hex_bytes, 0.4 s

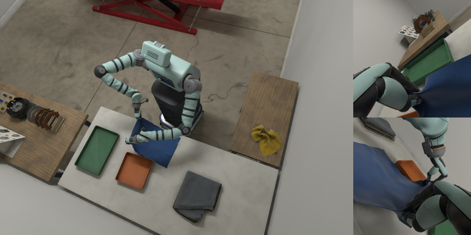R -435 1449 557, -2 99 -16, -11 -16 -98, 0, tips 13 30 103, 17 35 103, 4 35 103. L -506 1452 369, -32 95 -3, 94 32 10, 0, tips 11 -31 104, 18 -39 104, 3 -39 106. Base. Camera 1580, -9 93 36, 99 10 0

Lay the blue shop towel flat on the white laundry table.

68A73C9E98637FD813FFF8008008008008008008008008008B1757A507C680F846FFF800800800800800800800800800800800800
